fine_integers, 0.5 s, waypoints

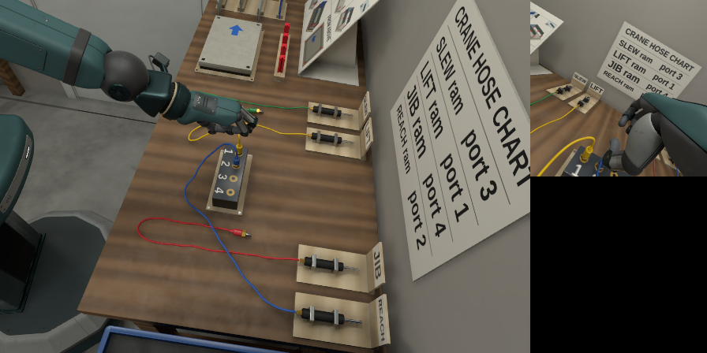R 651 11 140, 35 16 -92, 92 -25 30, 14, tips 17 27 106, 17 68 108, 6 44 74. Camera 614 -436 653, 15 55 -83, 99 -9 11
65107,1083,14009,23375,18697,5791,1403,1747,2661,10645,1743,6758,10779,641,4370,7408

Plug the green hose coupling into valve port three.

67971,8768,14127,16864,22230,2197,1382,1734,2642,10681,1734,6710,10771,648,4306,7420
